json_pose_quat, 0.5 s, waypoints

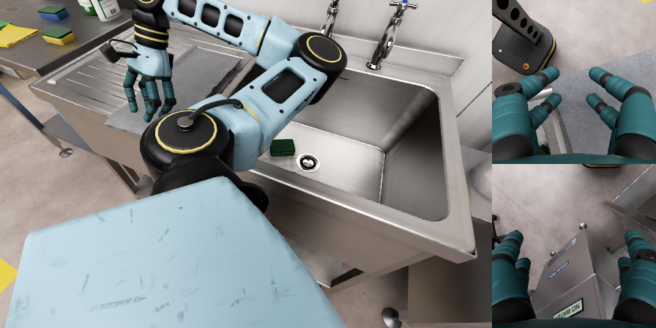R 418 -242 1033, 0 0 -100, 0 100 0, 112, tips 19 -66 131, 19 66 131, -19 66 131, -19 -66 131. L 5 511 979, -38 -24 -90, -51 86 -1, 33, tips 19 24 131, 19 -24 131, -19 -24 131, -19 24 131. Camera 78 70 1301, 20 56 -80, 94 -34 0
{"right": {"position": [0.418, -0.242, 1.033], "rotation": [0.001, 0.000, -1.000, 0.000], "gripper": 0.112, "thumb": [0.019, -0.066, 0.131], "index": [0.019, 0.066, 0.131], "middle": [-0.019, 0.066, 0.131], "ring": [-0.019, -0.066, 0.131]}, "left": {"position": [0.005, 0.511, 0.979], "rotation": [0.219, 0.259, -0.939, 0.065], "gripper": 0.033, "thumb": [0.019, 0.024, 0.131], "index": [0.019, -0.024, 0.131], "middle": [-0.019, -0.024, 0.131], "ring": [-0.019, 0.024, 0.131]}}

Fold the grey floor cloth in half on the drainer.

{"left": {"position": [0.002, 0.499, 0.972], "rotation": [0.222, 0.371, -0.897, 0.092], "thumb": [0.019, 0.025, 0.131], "index": [0.019, -0.025, 0.131], "ring": [-0.019, 0.023, 0.131]}}
